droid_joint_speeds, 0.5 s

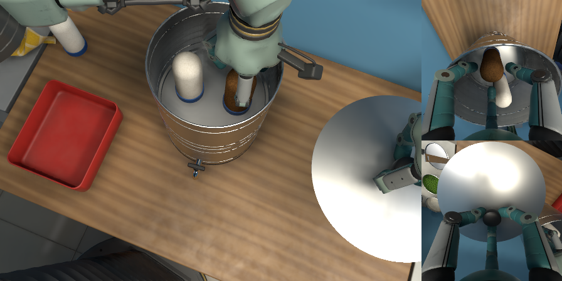R joints 102 36 -88 83 -125 124 94, 560 -232 365, 0 0 -100, 0 100 0, 22, tips 0 -20 146, 17 11 146, -14 9 146. L joints 95 5 -97 59 -115 105 -132, 601 14 269, 0 0 -100, -88 -48 0, 57, tips 0 36 147, 32 -18 147, -32 -19 147. Torso joints 444. Camera 368 -74 797, 21 13 -97, 54 -84 1

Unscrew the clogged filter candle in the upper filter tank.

[0.00, 0.00, 0.00, -0.01, 0.00, 0.00, 0.00, 0.95, 0.000, -0.002, 0.000, 0.000, 0.000, 0.000, 0.000, 0.000, 0.000, -0.01, 0.00, 0.00, 0.00, 0.00, -0.02, -0.01, 0.60, 0.000, 0.000, 0.000, 0.000, 0.000, 0.000, 0.000, 0.000, 0.000, 0.000]
